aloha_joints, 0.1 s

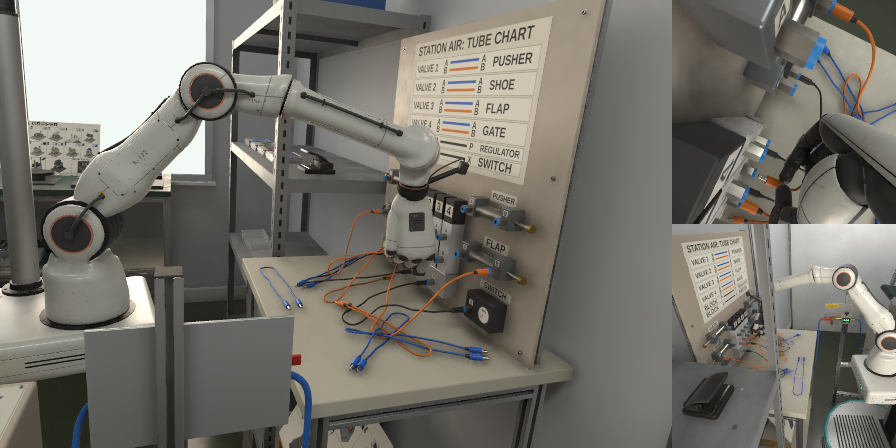R joints 21 35 72 -8 82 60, 743 -134 982, 33 71 -62, -15 -61 -78, 0, tips 24 54 155, 26 79 157, 9 64 89, -14 61 80, -31 59 72. Torso joints 469. Base. Camera 74 -988 1311, 46 85 -24, 88 -46 8
[0.364, 0.608, 1.248, -0.138, 1.429, 1.054, 0.00, 0.024, 0.054, 0.155, 0.026, 0.079, 0.157, 0.009, 0.064, 0.089, -0.014, 0.061, 0.080, -0.031, 0.059, 0.072, 0.469, 0.000, 0.000, 0.000]

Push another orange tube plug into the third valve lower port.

[0.365, 0.609, 1.248, -0.137, 1.428, 1.052, 0.00, 0.027, 0.072, 0.145, 0.030, 0.060, 0.146, 0.009, 0.064, 0.090, -0.014, 0.061, 0.080, -0.031, 0.059, 0.072, 0.469, 0.000, 0.000, 0.000]
